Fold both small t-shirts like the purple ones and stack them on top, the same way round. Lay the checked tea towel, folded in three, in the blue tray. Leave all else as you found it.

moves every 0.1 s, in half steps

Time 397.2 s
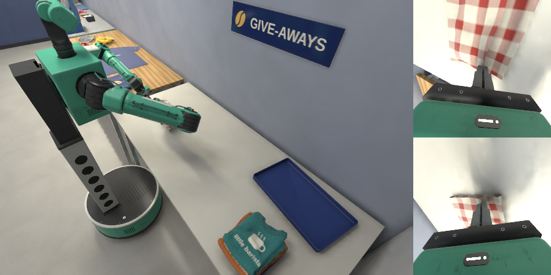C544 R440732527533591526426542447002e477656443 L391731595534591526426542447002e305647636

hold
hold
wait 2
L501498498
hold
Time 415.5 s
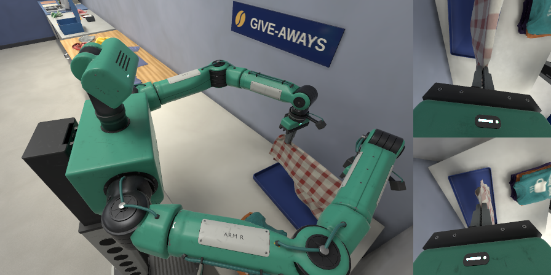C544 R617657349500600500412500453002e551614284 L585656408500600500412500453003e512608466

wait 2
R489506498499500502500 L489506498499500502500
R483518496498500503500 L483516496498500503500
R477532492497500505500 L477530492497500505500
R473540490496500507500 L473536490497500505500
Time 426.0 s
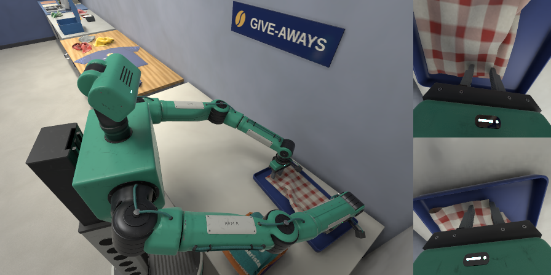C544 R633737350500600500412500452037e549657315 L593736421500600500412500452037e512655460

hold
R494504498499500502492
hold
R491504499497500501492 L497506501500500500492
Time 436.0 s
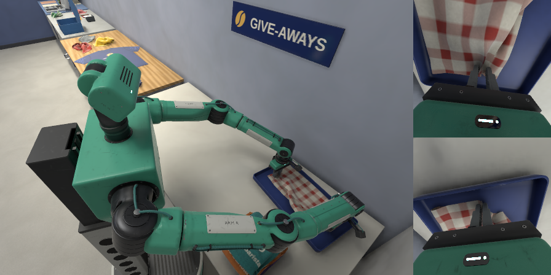C544 R633737350500600500412500452004e549657315 L594736423502600501412502453018e512655460

hold
L497506501500500500496
hold
L497506501500500500497
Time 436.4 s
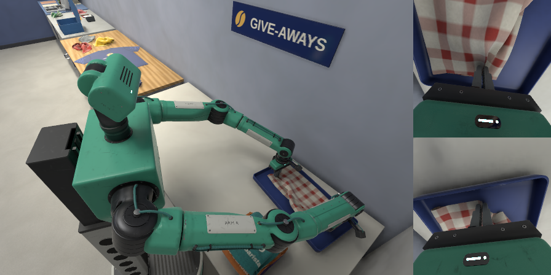C544 R633737350500600500412500452004e549657315 L594736423502600501412502453003e512655460

hold
hold
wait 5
R494496498 L497500501
R496488500500500500500 L499492502e503492495
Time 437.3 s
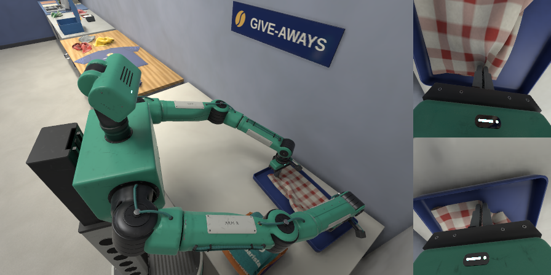C544 R633736350500600500412500452004e549657315 L594736423502600501412502453002e512655460

R497476501501500498500 L501482503501500498500
R497464501 L501472503
R497460501502500497500 L499468502501500498500
R495460504 L502468501501500498500
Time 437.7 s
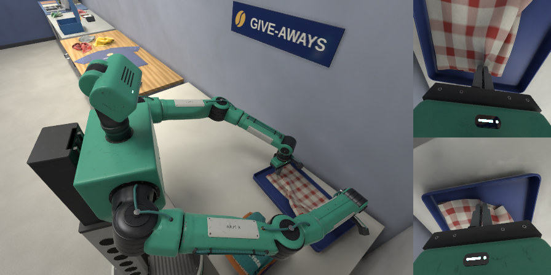C544 R634730350502600501412502452004e551654309 L595731423503600502412503453002e512652462

R496462502501500498500 L502470501
R499462502501500498500 L501470503501498498500
R501460503502500497500 L499470502
R498462503 L500472500499500497500
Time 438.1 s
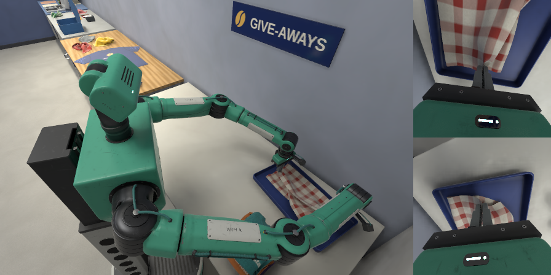C544 R634722351503600502412504452004e551651305 L596724423504600502412504452002e512649463

R499468502 L500476500
R499478502501500498500 L499482502501500498500
R497488501 L498490499
hold
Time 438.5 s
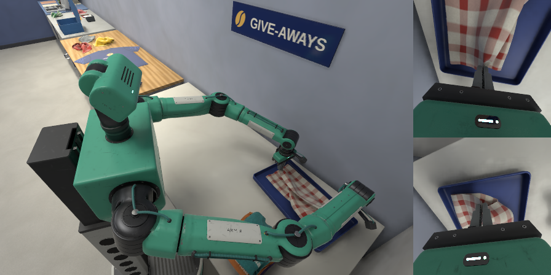C544 R635718351504600503412505452004e552648303 L596722423505600502412505452002e512647464

hold
hold
hold
hold
R494498501
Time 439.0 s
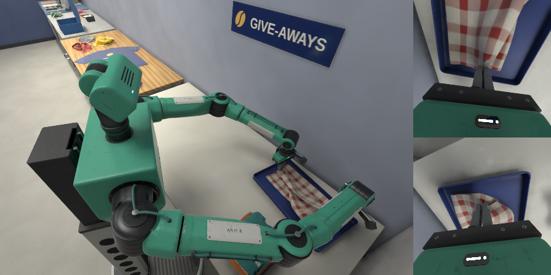C544 R635718351504600503412505452004e552648303 L596722423505600502412505452002e512647464

hold
R497498501
R497498501
hold
hold
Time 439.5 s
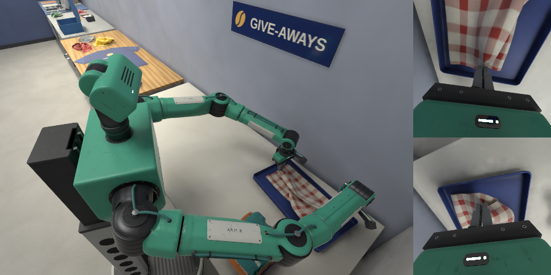C544 R635718351504600503412505452004e552649304 L596722423505600502412505452002e512647464

R497488501 L499490502
R499478502499500497500 L501480503501500498500
R501468503500500496500 L502466504502500497500
R501462503502500497500 L504458505503500495500e502476501
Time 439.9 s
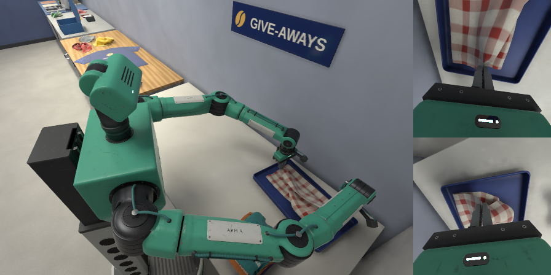C544 R635715352506600503413506452004e552647302 L597718424506600503412507453002e512645465

R503454502502500497500 L504454505e503472499
R505452503502500497500 L504454505500500496500
R505452503503500495500 L506456506502500494500
R503452502503500495500 L506458506503500495500
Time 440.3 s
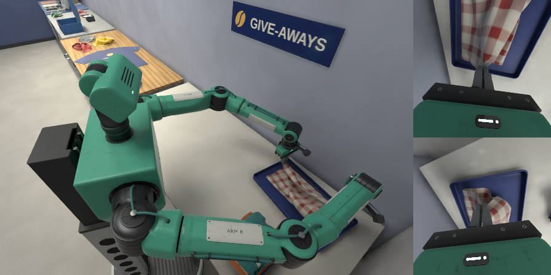C544 R637705352508600505413510452004e553643300 L598709425509599505413510453002e512639467

R502454504502500497500 L505458503502500497500
R504456505502500497500 L506458502502500497500
R503464502502500497500 L503466502502500497500
R502474501 L502474501
